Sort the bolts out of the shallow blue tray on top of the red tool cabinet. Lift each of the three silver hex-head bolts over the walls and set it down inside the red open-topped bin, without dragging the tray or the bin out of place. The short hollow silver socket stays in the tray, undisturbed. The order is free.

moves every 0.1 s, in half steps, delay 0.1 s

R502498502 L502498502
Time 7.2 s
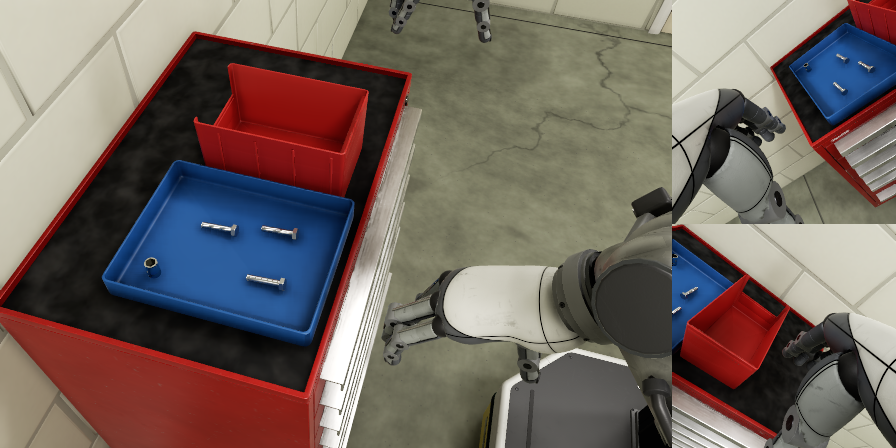C552 R536618432502600499404502528103t509490633i525612635m507613635r489613631e605596499 L530623314499600499596501473104t509510633i525388635m506387635r489387631e580606230

Li499500500m500502500
Li497500500m499521498r499511501
L504498501i494500500m499547484r499545493
Li493500500m500558458r500563468
Lm501541454r501553444
Lm501517468r502524450
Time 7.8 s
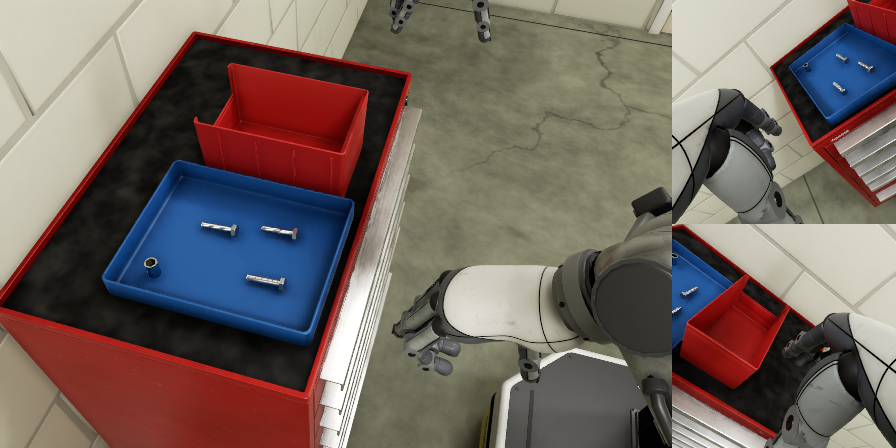C552 R535618432502600499404502528103t509490633i525612635m507613635r489613631e605596499 L531623314499600499596501473078t509510633i518388634m505445606r487445611e580606230

Lm501504487
Lm500501493
Lm500500495r500500498
L505500503502500500500
L509502513507500495500e494502503
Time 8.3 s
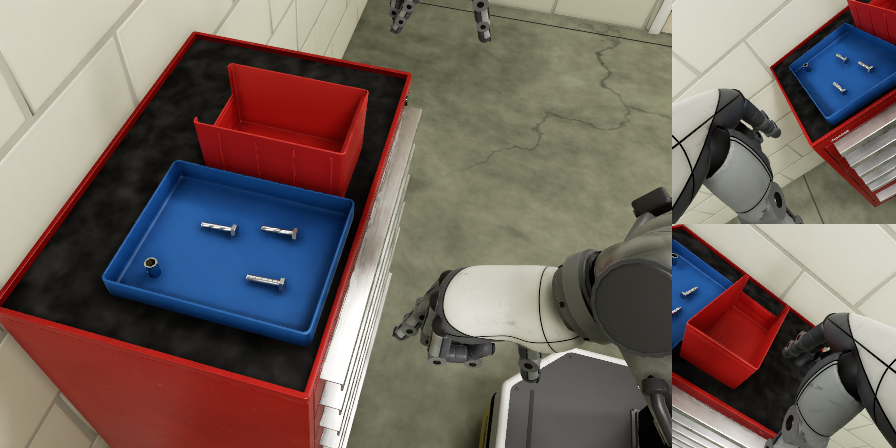C552 R535618432502600499404502528103t509490633i525612635m507613635r489613631e605596499 L531623314499600500596501473073t509510633i517389635m506453581r489457572e580606230

Re498504498 L514508530515502485500e494496503
Re498504498 L520512549528502474500e496492503
Re498504498 L527510564540498464500e496492503
L529502574550490454500e498490502
L522490579560480443500e500490500
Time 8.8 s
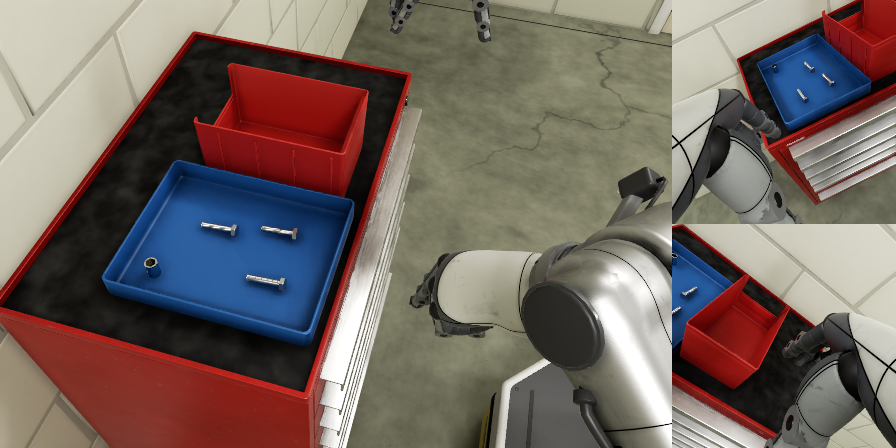C552 R535618432502600499404502528103t509490633i525612635m507613635r489613631e604596499 L536625327522595524595485472073t509510633i517389635m506453580r489457572e579604231

L505474578569468434500e502492498
R504498501 L476458568573454425500e504488497
L438450549574438420500e506488497
L394452523574424418500e507486497
L357464487570414419500e507486497
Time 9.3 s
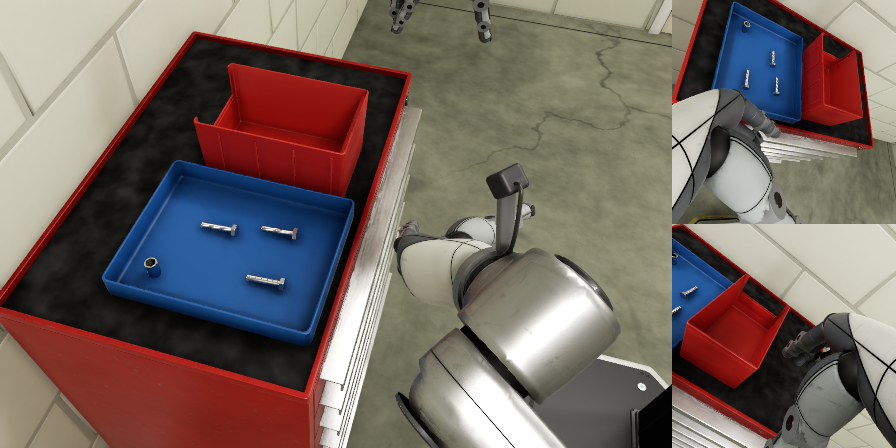C552 R536618432502600499404502528103t509490633i525612635m507613635r489613631e604597499 L529614346542533584578439485073t509510633i517389635m506453580r489457572e580600231

L331484447564408422500e509490494
L326510410556406430500e507490497
L334534379547406438500e511488494
L358546367541412447500e507490497
L388552365532422457500e506496497
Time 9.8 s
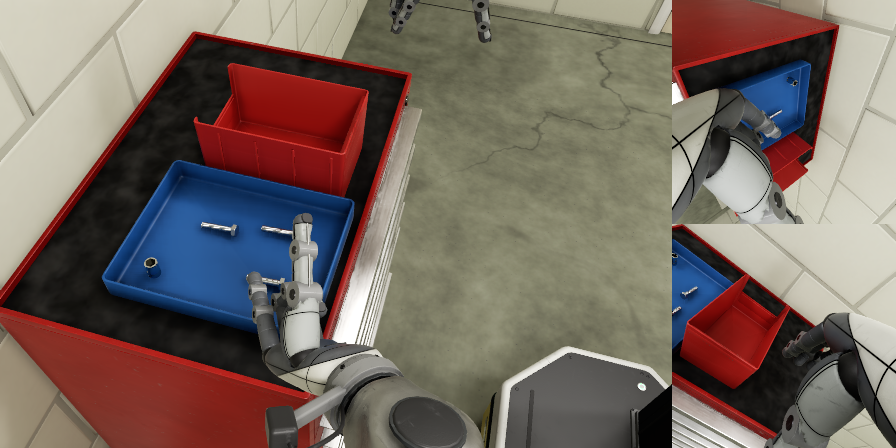C552 R536618432502600499404502528103t509490633i525612635m507613635r489613631e604597499 L481614325464477590534406490073t509510633i517389635m506453580r489457572e582596229

L422548381524438467500e506494497
L452538411516454479500
L478520449508472488500
L494506481
hold
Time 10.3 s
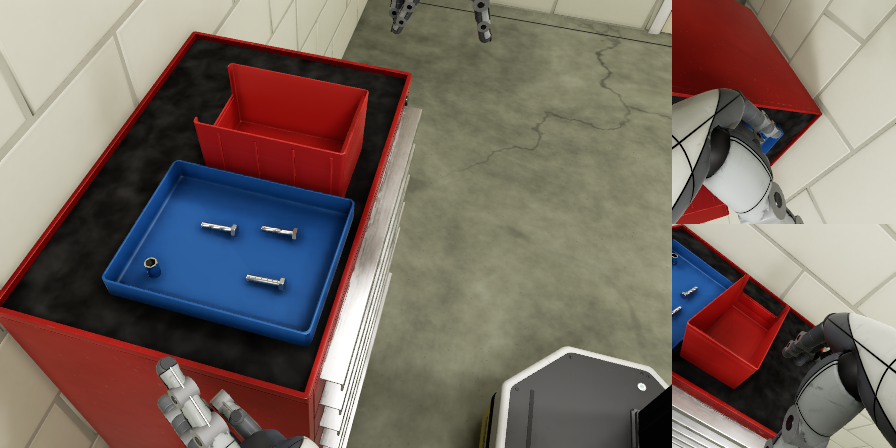C552 R536618432502600499404502528103t509490633i525612635m507613635r489613631e605597499 L464625300426476563517403484073t509510633i517389635m506453580r489457572e584595228

hold
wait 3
L504496501
L506496501
hold
L504496501
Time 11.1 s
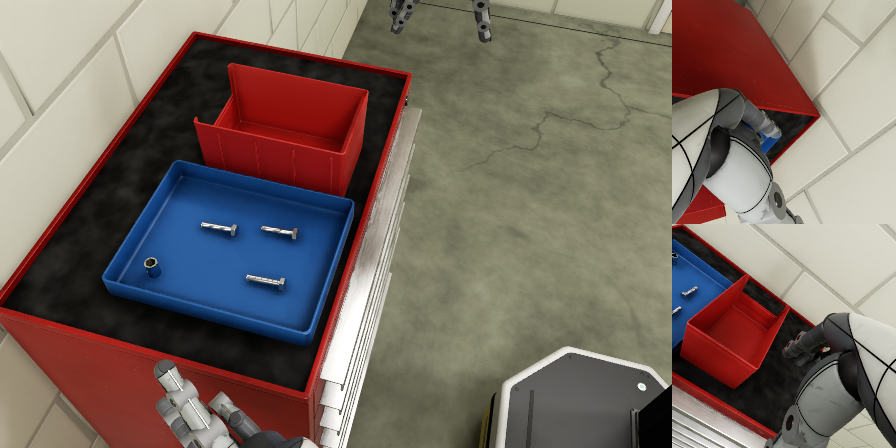C552 R536618432502600499404502528103t509490633i525612635m507613635r489613631e605597499 L464624299425476562518403484073t509510633i517389635m506453580r489457572e585595228

hold
hold
L503498504
L498496509506496497500
L487494519515492493500
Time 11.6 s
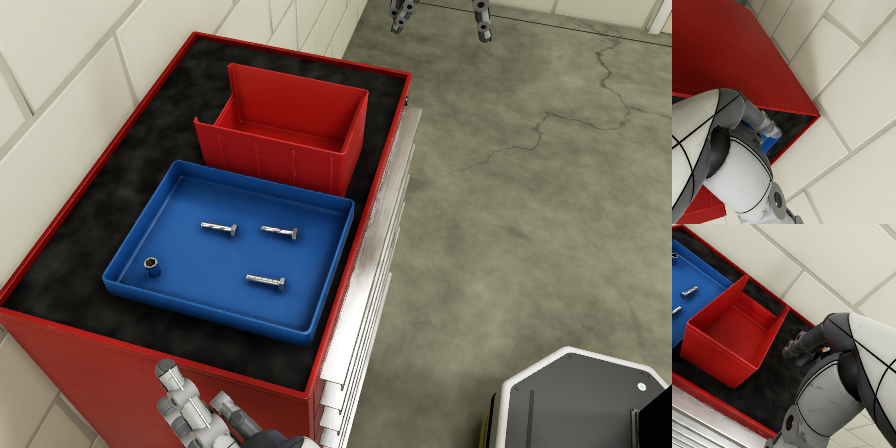C552 R536618432502600499404502528103t509490633i525612635m507613635r489613631e605597499 L464624300425476562517403484073t509510633i517389635m506453580r489457572e585595228

L477494529526486489500
L469496539535482483500
L464502548544478475500
L463514560553474467500
L465532572557470456500e440546546
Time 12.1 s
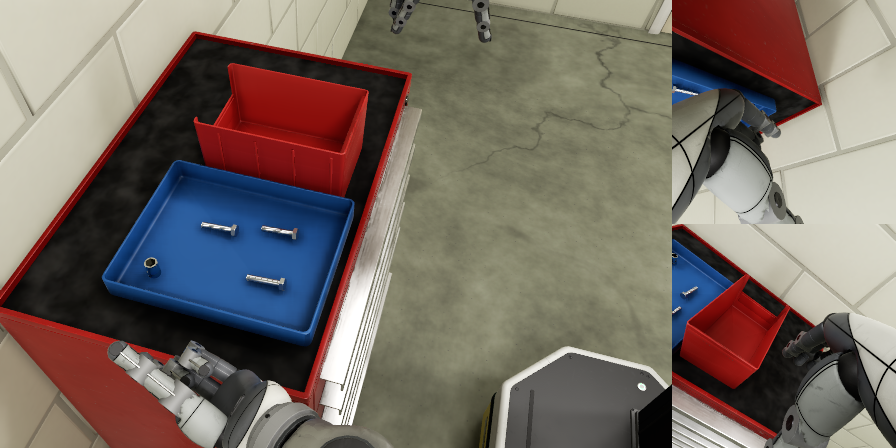C552 R536618432502600499404502528103t509490633i525612635m507613635r489613631e604597499 L455624309412474540506411455073t509510633i517389635m506453580r489457572e576600233

L471548583557468446500e436550557
L481566589555466436500e435548566
L482570577548462432500e438540571
L480566557539458427500e438520577
L480550534529456427500e440504581
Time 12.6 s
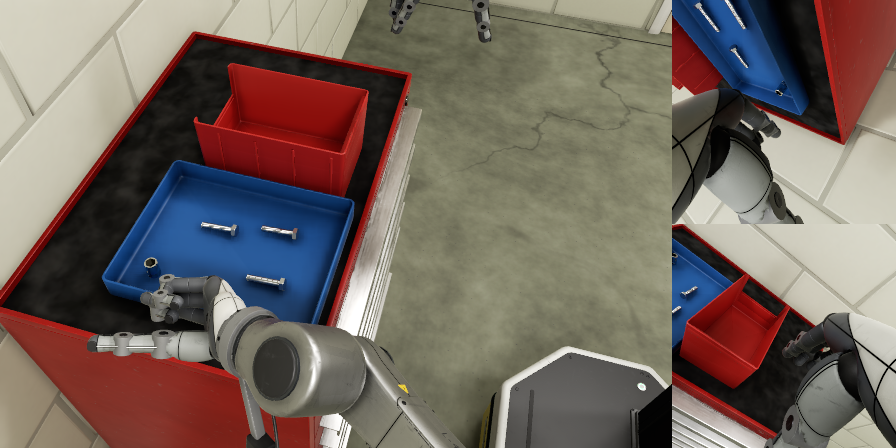C552 R536618432502600499404502528103t509490633i525612635m507613635r489613631e604596499 L447642328401516504488447416073t509510633i517389635m506453580r489457572e560612248

L491540526522458426500e445494582
L511526535518464425500e449478583
L536516550516472424500e452476587
L558500566516482426500e459476583
L574486575517492429500e464472578
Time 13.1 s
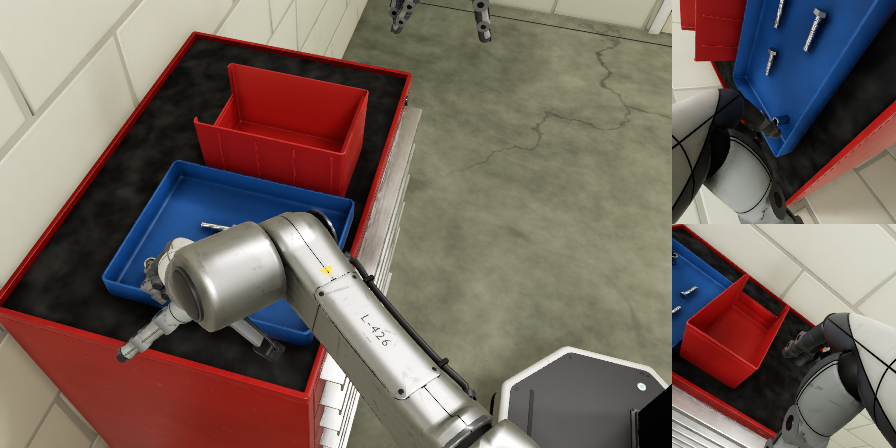C552 R536618432502600499404502528103t509490633i525612635m507613635r489613631e605596499 L450653339437577485490473404073t509510633i517389635m506453580r489457572e547609268

L580476578514502434500e470476575
Re498502498 L582464576513506440500e476476574
L576458567513508451500e480478563
L566460554510510459500e484480556
L551464541508510468500
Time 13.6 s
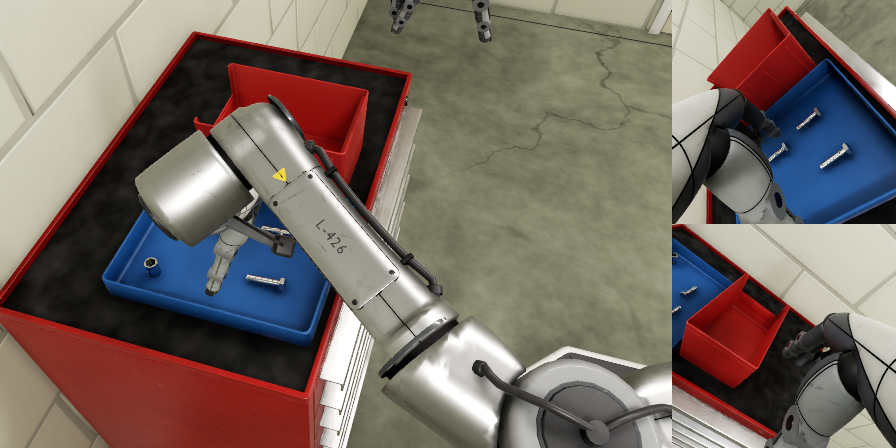C552 R536618432502600499404502528103t509490633i525612635m507613635r489613631e605597499 L473646359486599497478494403073t509510633i517389635m506453580r489457572e541602284

L538474527504508479500
L521486512502504489500
hold
L504498499
hold
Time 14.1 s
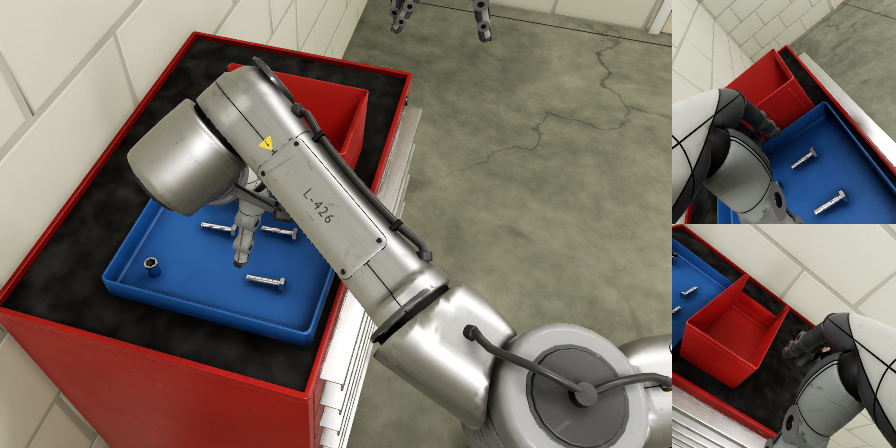C552 R536618432502600499404502528103t509490633i525612635m507613635r489613631e605596499 L479641365499600501473501404073t509510633i517389635m506453580r489457572e539599290

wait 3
L502500498
hold
hold
R504498501 L504500499t500497501i499501500
R507498505 L504502499t501494501i499504501
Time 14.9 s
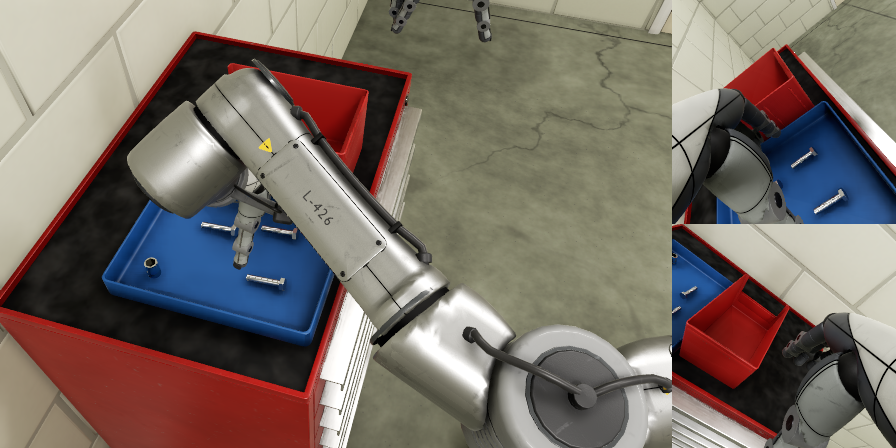C552 R536618432502600499404502528103t509490633i525612635m507613635r489613631e605596499 L479641365499600501473501404073t509510633i517389635m506453580r489457572e539600290

R512498508 L502506500t502491500i500507500
R514500509 L502510502t502490500i500507500
R517498515 L504514501t501490500i500507499
R520498519 L504518499t502490498i500508499
R522498520 L502520500t502490495i500509496
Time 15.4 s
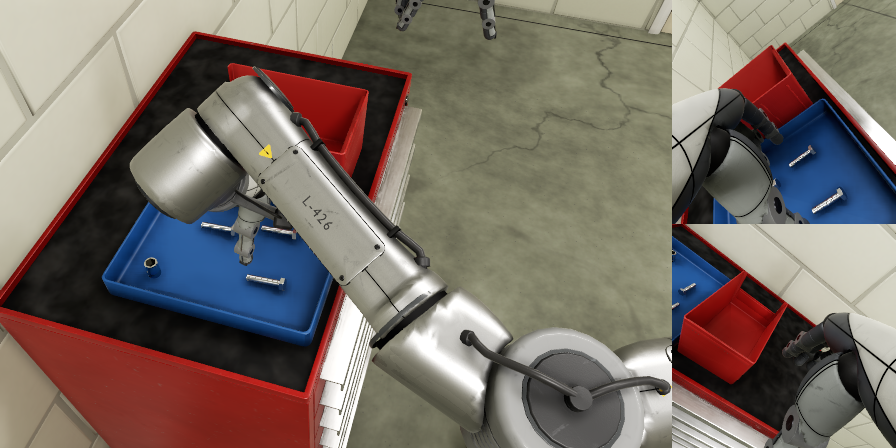C552 R538618435502600499404502528103t509490633i525612635m507613635r489613631e608596502 L479644365499600501473501404055t511498634i516400636m506453580r489457572e539601290

R522498520 L502520502t502490491i500510492
R524498520 L502520500t503490490i500510490
R524498520 L502522498t502490493i500509492
R522498520 L502522498t502491497i501509496
R522498520 L502522498i501510499
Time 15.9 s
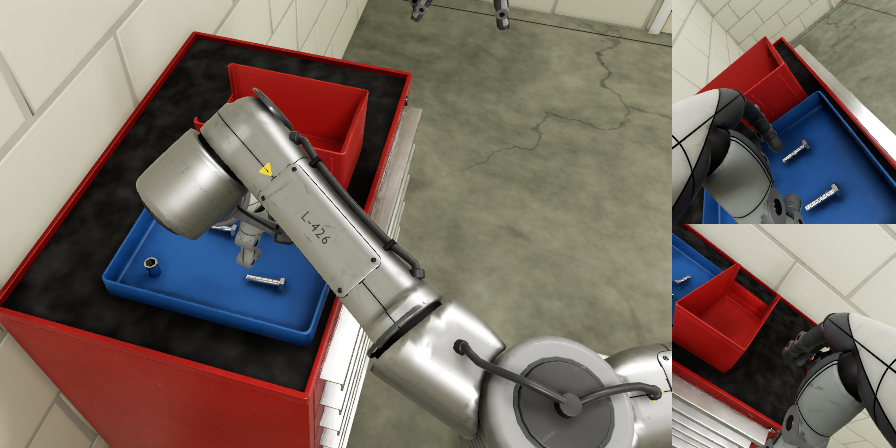C552 R544618440502600499404502528103t509490633i525612635m507613635r489613631e615596506 L479650365499600501473501404029t515480623i516417625m506453580r489457572e539605290

R522498518 L502520500t501496500e496508513
R520498519 L502520500i501505500e496506513
R520498521 L500518500t501497500i501504500
R522498520 L502518500t500497500
R522498520 L502520500t501496500
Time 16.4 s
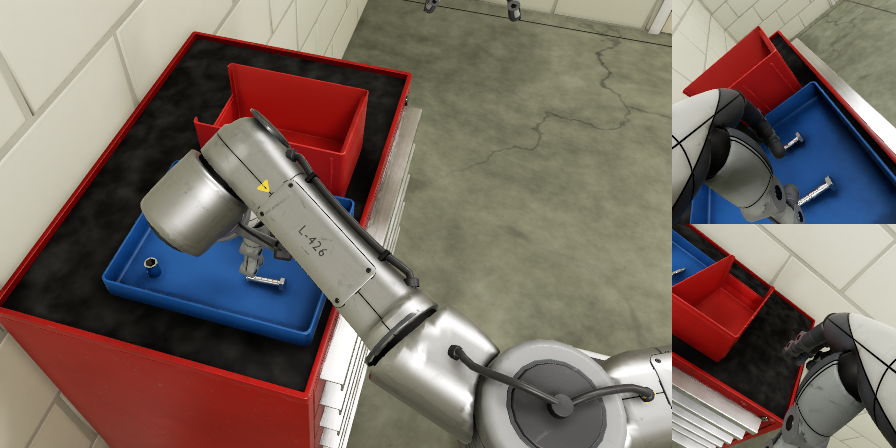C552 R549618446502600499404502528103t509490633i525612635m507613635r489613631e623596510 L479656365499600501473501404017t516474622i518428624m506453580r489457572e539607290

R522500518 L502520498i500503499
R522500520 L502522498t500491498i501510496m500500498r500499497
R522498520 L502522500t500498500i499500500m500499500r500499500
R524496520 L502520500m500500501
R524498520 L502518498i499495502r500500501
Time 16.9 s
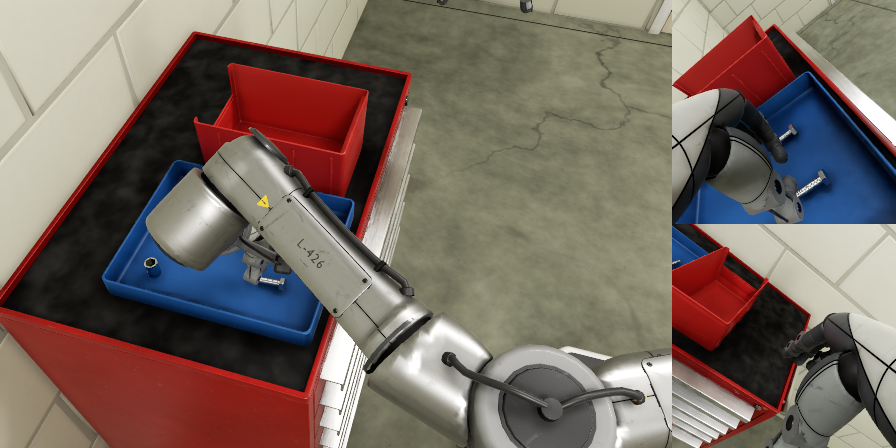C552 R554619452502600499404502528103t509490633i525612635m507613635r489613631e632595514 L478663365499600501473501404006t517466621i519435622m507453579r489456570e539611291

R522498518 L504518497
R520498517 L504518497
R517496513 L502516498
R514496511 L502512498
R512498508 L502508500
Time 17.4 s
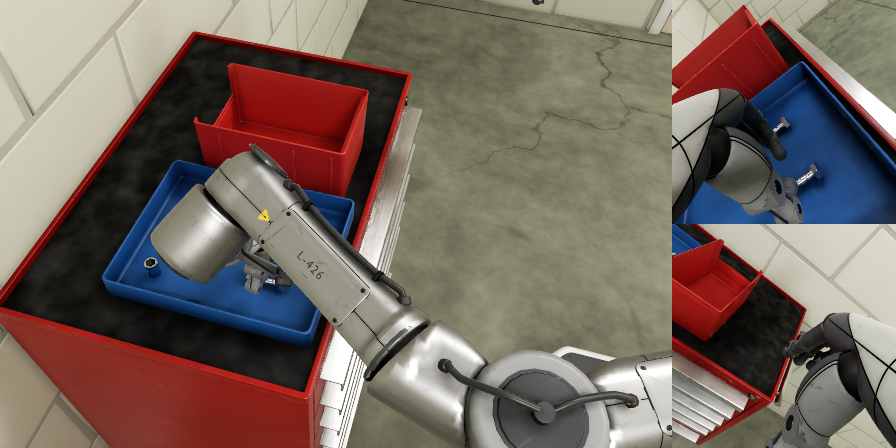C552 R560618457502600499404502528103t509490633i525612635m507613635r489613631e642593517 L478668365499600501473501404010t517468622i518430624m507453581r489456571e539614291

R509500506 L502504500
hold
hold
hold
hold
hold
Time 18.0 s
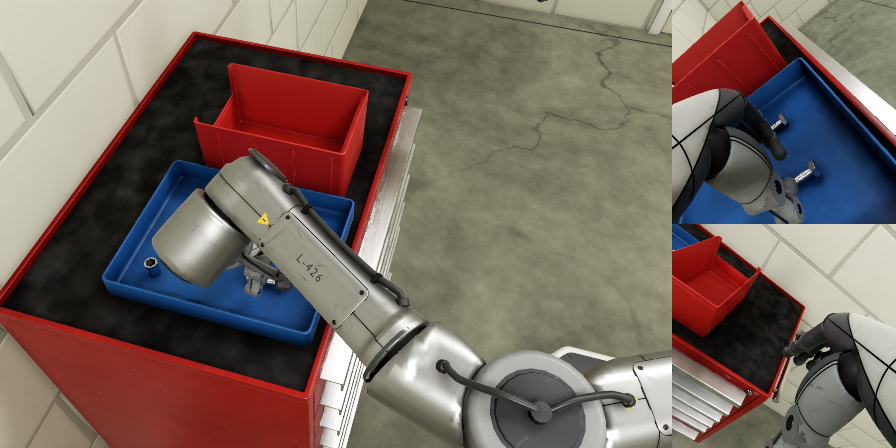C552 R561618459502600499404502528103t509490633i525612635m507613635r489613631e645592517 L478670365499600501473501404010t517468622i518430624m507453581r489456571e539615292

R503496495
hold
R504496497
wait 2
L504500499
L502502500502500500500
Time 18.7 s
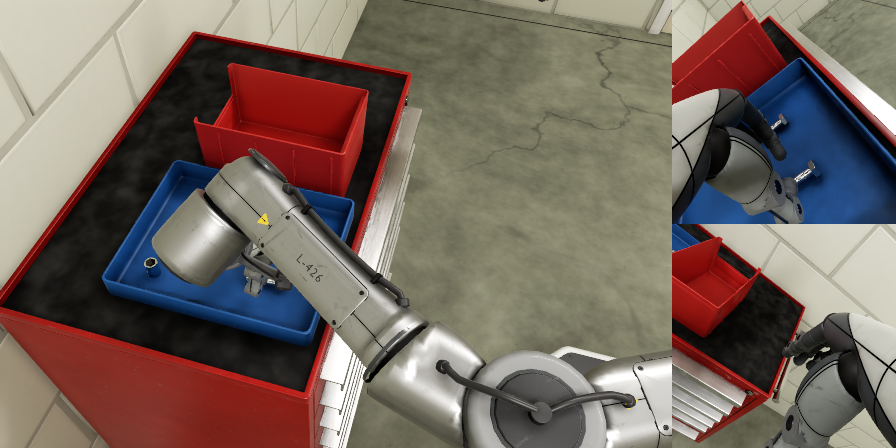C552 R561618459502600499404502528103t509490633i525612635m507613635r489613631e645592517 L478670365499600501473501404010t517468622i518430624m507453581r489456571e539615292

L502506498
L502508498
L500508498
L500508500
L502510500
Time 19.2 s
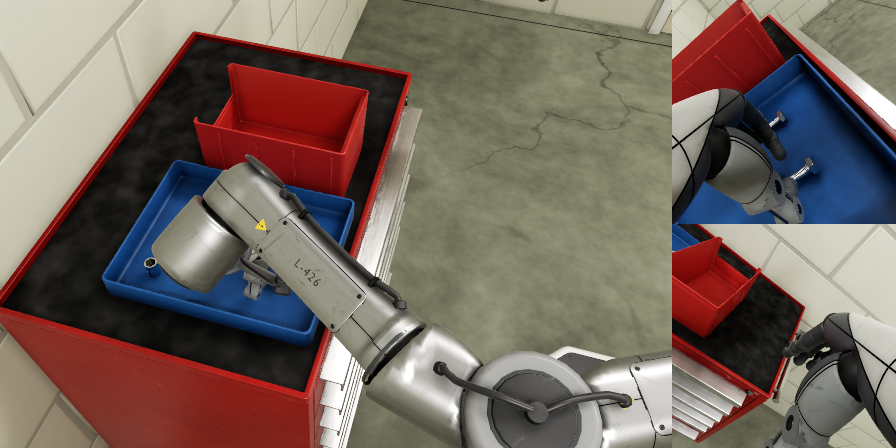C552 R561618459502600499404502528103t509490633i525612635m507613635r489613631e645592517 L478672365499600502473501404010t517468622i518430624m507453581r489456571e539616292

L502510500
L502508500
L504508499e498500511
L504508499
L504506497
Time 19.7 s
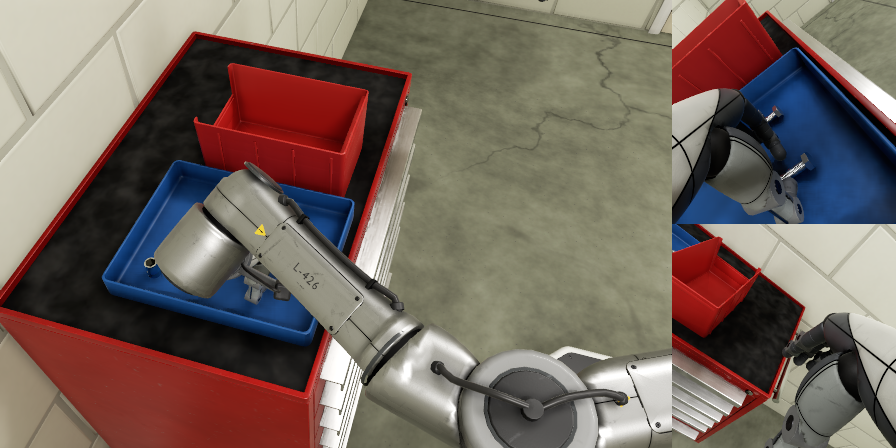C552 R561618459502600499404502528103t509490633i525612635m507613635r489613631e645592517 L478675365499600502473501404010t517468622i518430624m507453581r489456571e539617293

L502506498
L502504498
hold
hold
hold
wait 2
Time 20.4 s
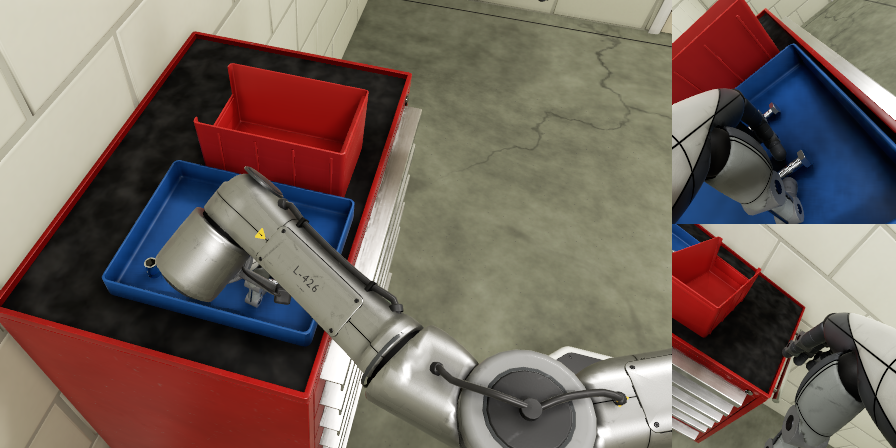C552 R561618459502600499404502528103t509490633i525612635m507613635r489613631e645592517 L478676365499600502473501404010t517468622i518430624m507453581r489456571e539618293

L502500500
L502502500
hold
L504500497
L504500497
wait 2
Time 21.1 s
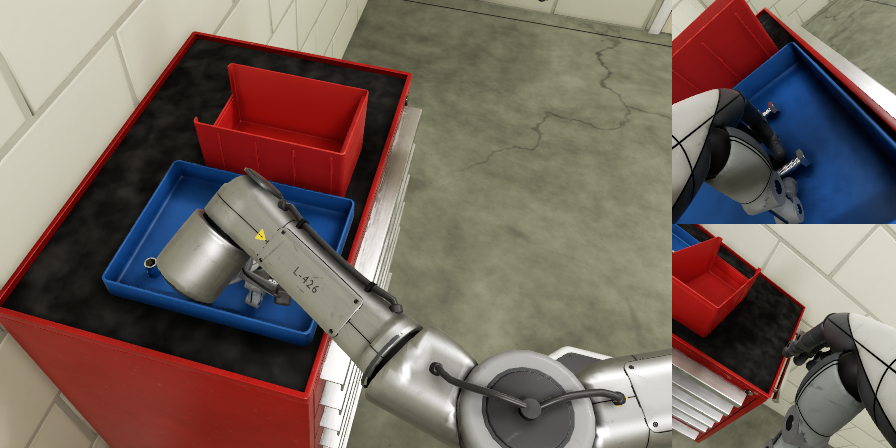C552 R561618459502600499404502528103t509490633i525612635m507613635r489613631e645592517 L478677365499600502473501404011t517468622i518430624m507453581r489456571e539618293

Lt500497500i500504500
Lt501495500i501505500
Li501505500
Lt501495500i501505500
Lt501495500i500505500
Lt501495500i500505500
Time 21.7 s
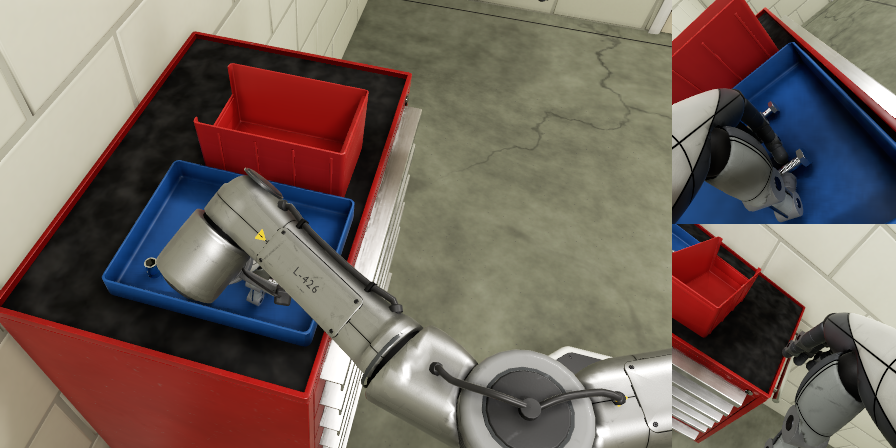C552 R561618459502600499404502528103t509490633i525612635m507613635r489613631e645592517 L478677365499600502473501404003t517463622i519435624m507453580r489456571e539618293

Lt501495500i500505500
Lt500498499i500502499
Lt500496498i501505497m500500497r500500498
L502502498t500495497i501506496r500500497
Lt500494498i501507497m500500496r500500497
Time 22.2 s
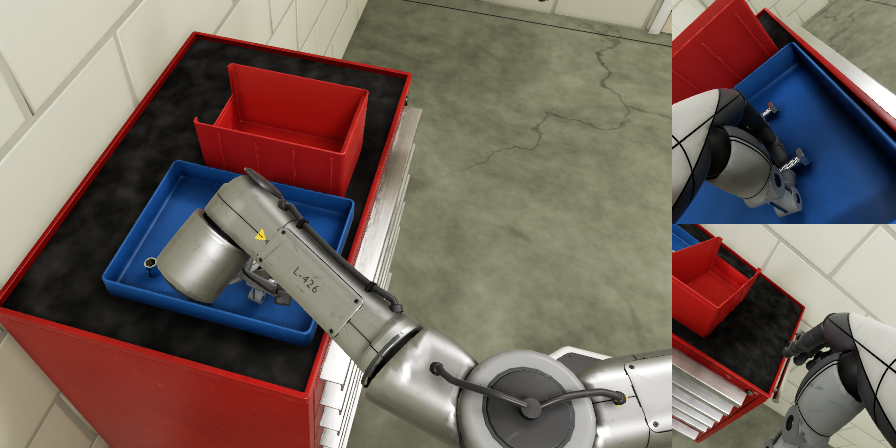C552 R561618459502600499404502528103t509490633i525612635m507613635r489613631e645592517 L478677365499600502473501404000t518460622i519438624m507453579r489456570e539618293

Lt500494498i501506498m500500497r500500497
Lt500494498m500500497r500500497
Lt500494498m500500497r500500497
hold
L504502499t500494498m500500497r500499497
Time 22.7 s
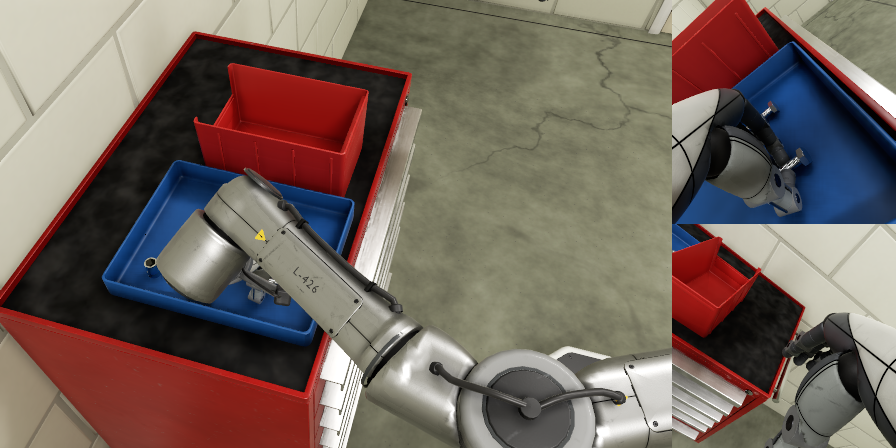C552 R561618459502600499404502528103t509490633i525612635m507613635r489613631e645592517 L478677365499600502473501404000t518460622i519439624m507453574r489456565e539618293

hold
L502500498t500494499m500500497r500499497
hold
Lt500494498m500499497r500499498
hold
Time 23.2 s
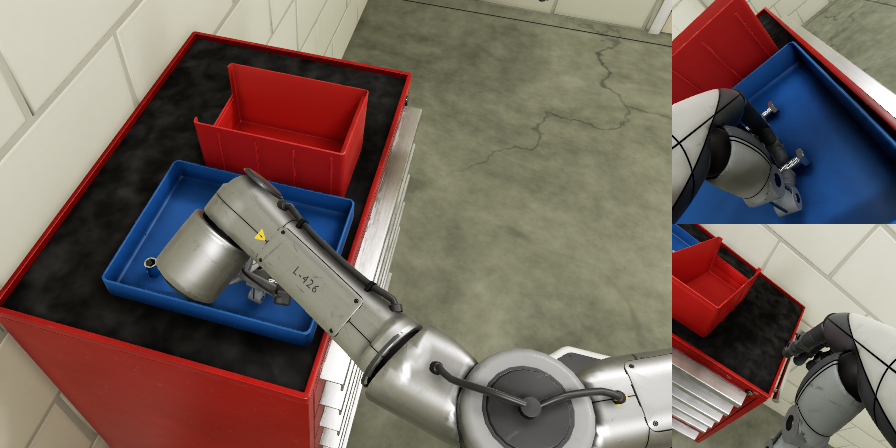C552 R561618459502600499404502528103t509490633i525612635m507613635r489613631e645592517 L477677365499600502473501404000t518460622i519439624m507453570r489455561e539618294

hold
L504494499
L504486499
L502474498
L502464498
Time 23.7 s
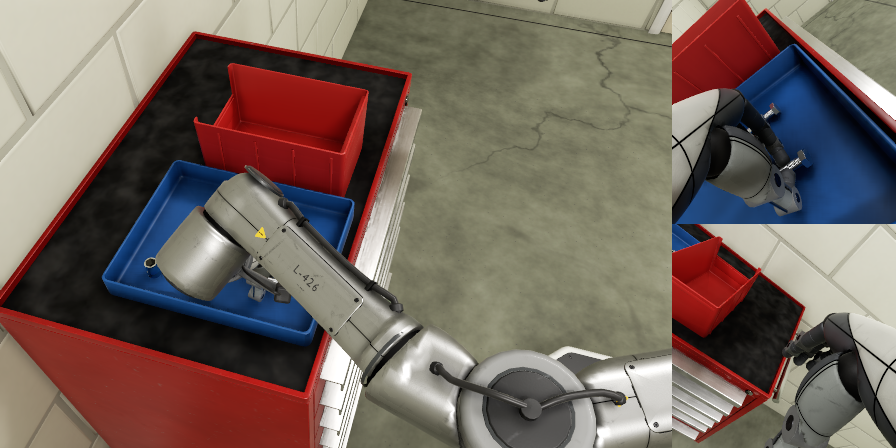C552 R561618459502600499404502528103t509490633i525612635m507613635r489613631e645592517 L477676365499600502473501404000t518459622i519439624m507452568r489454560e539618293

L504456499
L502450500498498500500
L500440502498496500500
L501432504500494500500
L501428506502492500500e498462502
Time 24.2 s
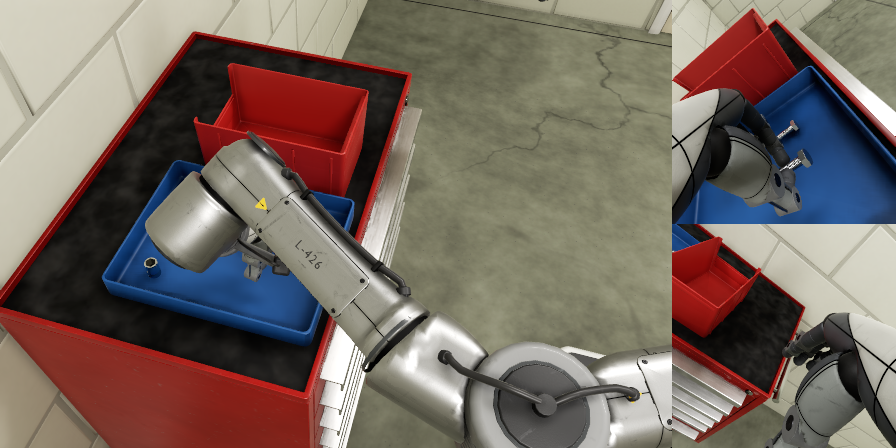C552 R561618459502600499404502528103t509490633i525612635m507613635r489613631e645592517 L477662366499600501475500403000t518459622i519439624m507452568r489454560e539612292

L501424506500490500500e497456505
L502424508500486500500e499462504
L501428514500482500500e499464506
L501434524500476500500
L501442535500472500500
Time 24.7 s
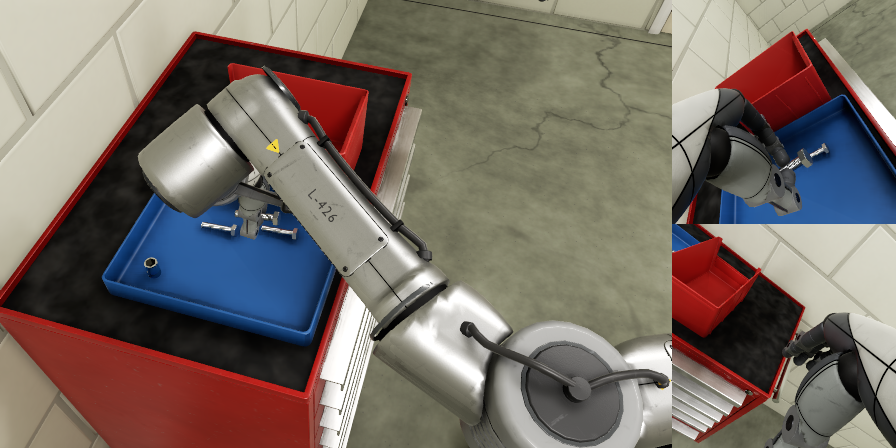C552 R561618459502600499404502528103t509490633i525612635m507613635r489613631e645592517 L476642369499600501489501401000t518459622i519439624m507452568r489454560e539601291

L499456545502468500500
L499466555502466502500
L499476559500466502500
L500480563500468500500
L499486567500468500500e497484547
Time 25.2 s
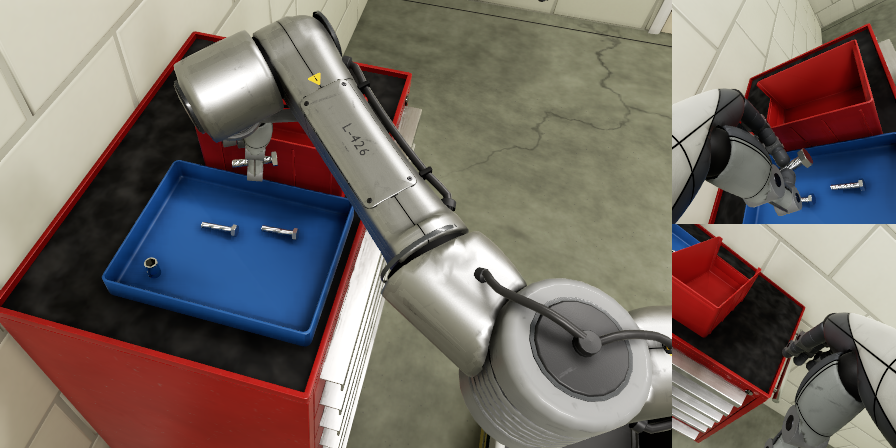C552 R561618459502600499404502528103t509490633i525612635m507613635r489613631e645592517 L475633384499600500519500402000t518459622i519439624m507452568r489454560e539594295

L497488568500466502500e499478549
Re498502500 L497492566500466502500
L497496566502466502500
L497500566503466504500
L495502566501466504500
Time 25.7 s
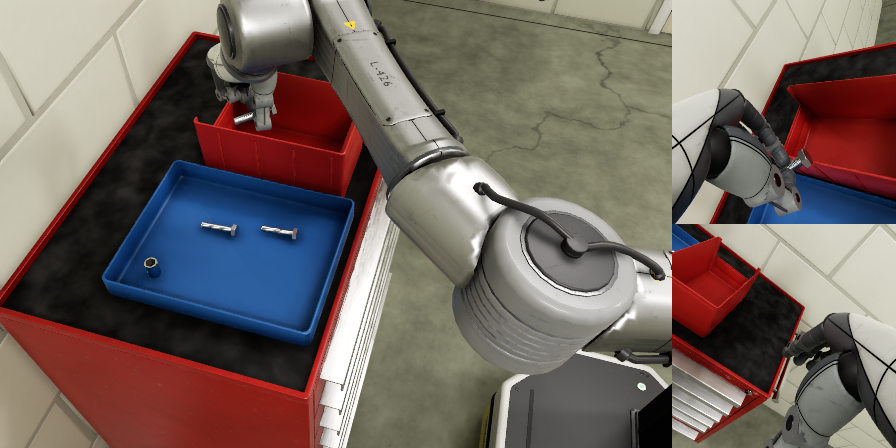C552 R561618459502600499404502528103t509490633i525612635m507613635r489613631e645591517 L473631403500600500549500413000t518459622i519439624m507452568r489454560e538589308

L495504568500466502500
L497506566500466502500
L498510564500466502500
L496512564500466502500
L496520562500468502500
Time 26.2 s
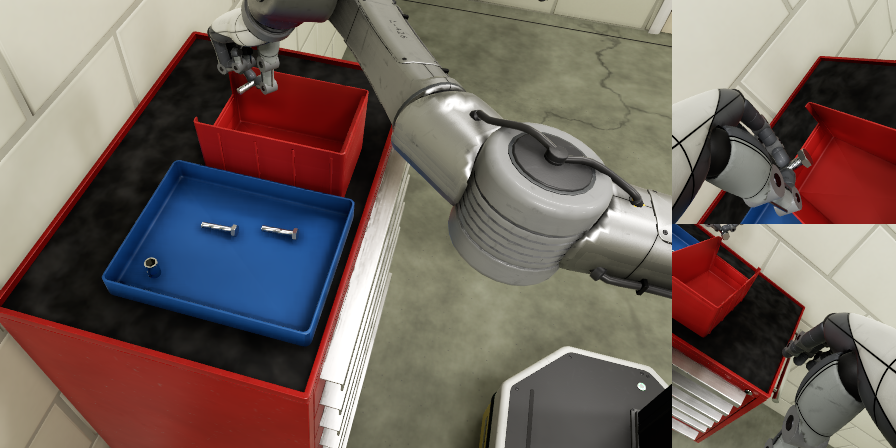C552 R561618459502600499404502528103t509490633i525612635m507613635r489613631e645592517 L471633422500600500575500433000t518459622i519439624m507452568r489454560e539588327

L497528558498468502500
L498544541498472502500
L500560522500480502500e515532548
L499570504500488502500
L500568498500494502500
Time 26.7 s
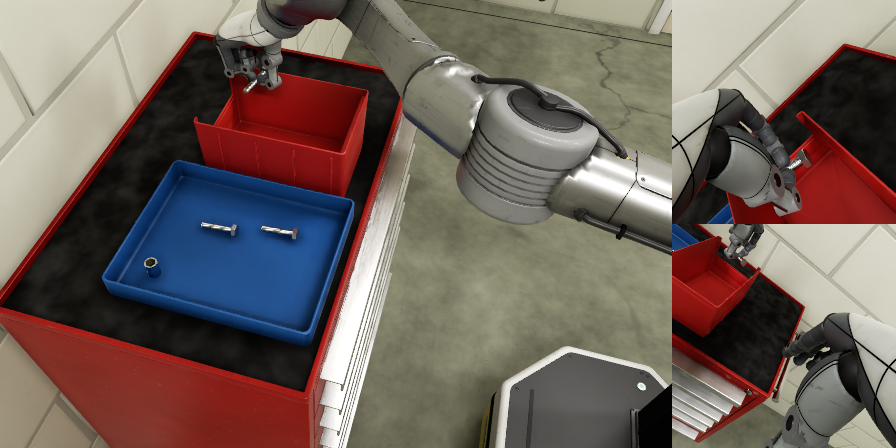C552 R561618459502600499404502528103t509490633i525612635m507613635r489613631e645592517 L469645434500600500588500453000t518459622i519439624m507452568r489454560e544594346

L503570495500496502500t500495498m500499500r500499500
L506566497t500495498
L506560499t500495498
L504552497500498500500t500495498
L503542495t500495498
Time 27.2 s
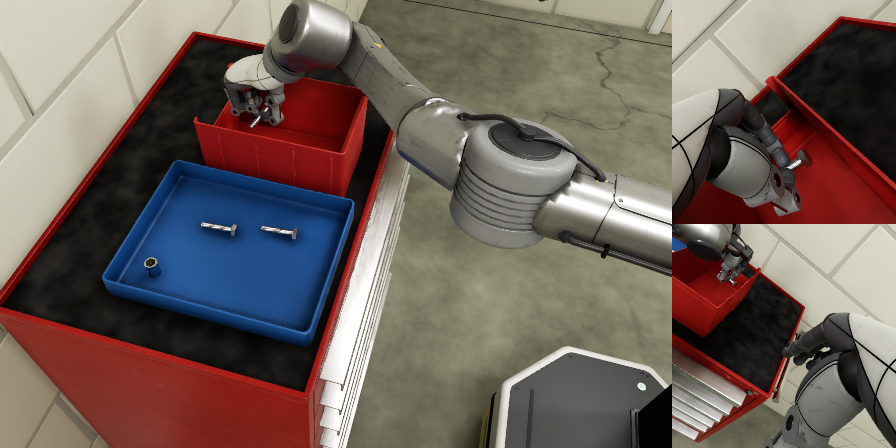C552 R561618459502600499404502528103t509490633i525612635m507613635r489613631e645592517 L469663434499600499590501456000t518459622i519439624m507451568r489453560e544604348

L503534495t500495498
L503522495t500495498
L503512495500500502500t500495498
L503506495t500495498
Lt500495498
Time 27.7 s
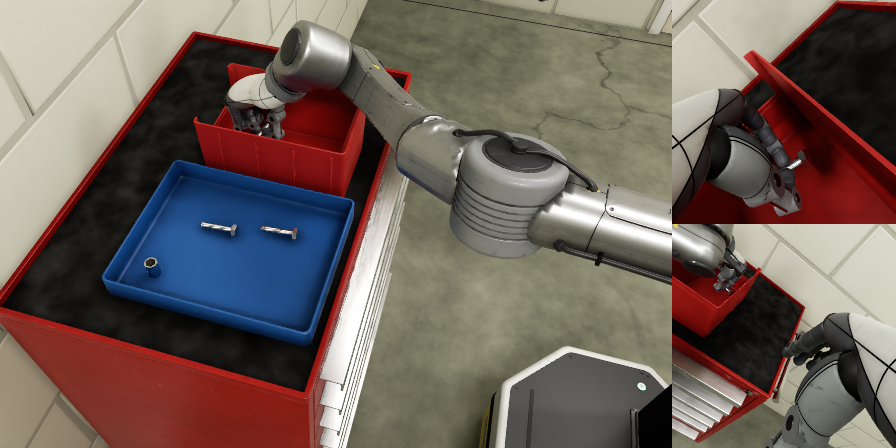C552 R561618459502600499404502528103t509490633i525612635m507613635r489613631e645592517 L469670434499600499590501456000t518459622i519439624m507451568r489453560e545610349

Lt500495498
Lt500495498
Lt500495498
Lt500495498
L503496495t500495498
L503494493t500495498
Lt500495498
Lt500495498
Lt499495498
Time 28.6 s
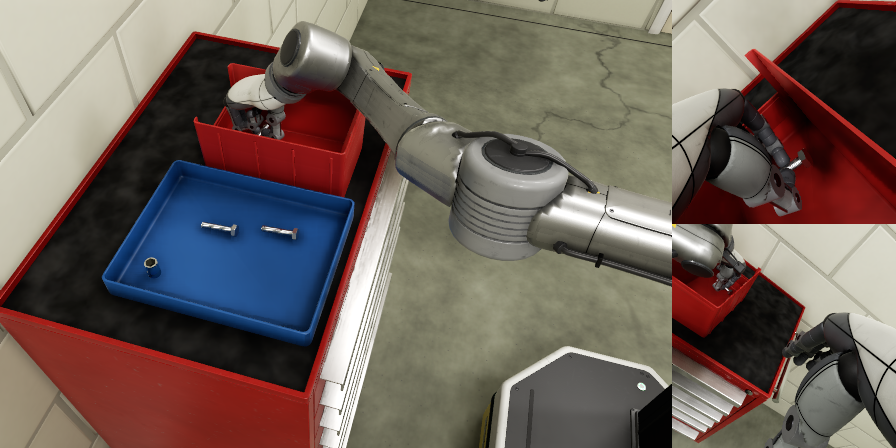C552 R561618459502600499404502528103t509490633i525612635m507613635r489613631e645592517 L469670433498600499590501456000t518459622i519439624m507451568r489453560e544610348

Lt499495498
L506500497t499495498
L506500497500500498500t499495498i501506497
L507502495499502496500t499495499
L509502496499502496500t499495498
L509506496497502496500t499495498
